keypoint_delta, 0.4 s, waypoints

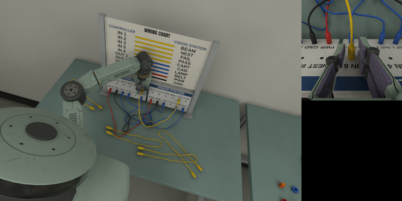R 52 904 859, 3 99 11, -97 0 25, 24. Base. Camera 1041, 9 75 66, 99 -12 0

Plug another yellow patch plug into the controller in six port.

R500500498488499503511499497 B500500500
